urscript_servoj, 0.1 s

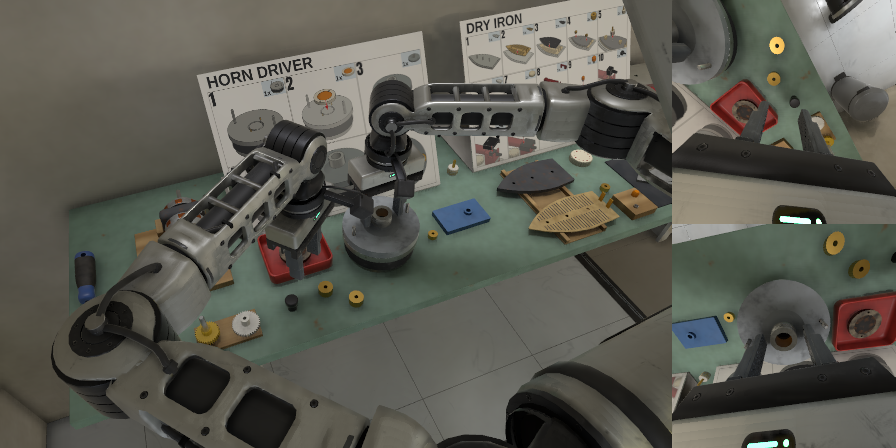R joints 86 4 -90 63 -93 88 -120, 510 16 91, 0 0 -100, 0 100 0, 52. L joints 84 42 -85 98 86 -92 95, 460 177 110, 0 0 -100, -62 79 0, 43. Torso joints 380. Base. Camera 37 322 677, 61 -28 -74, -43 -90 -1
servoj([1.5020, 0.0680, -1.5791, 1.1080, -1.6275, 1.5287, -2.0988]) # right
rq_move(134) # right
servoj([1.4634, 0.7299, -1.4759, 1.7174, 1.4959, -1.6053, 1.6502]) # left
rq_move(156) # left
set_torso([0.380])
set_base([0.000, 0.000, 0.0000])

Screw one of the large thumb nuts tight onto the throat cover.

servoj([1.5380, 0.0743, -1.5598, 1.1188, -1.6049, 1.5646, -2.0959]) # right
servoj([1.4630, 0.7298, -1.4754, 1.7174, 1.4956, -1.6056, 1.6577]) # left
set_base([0.000, 0.000, -0.0001])
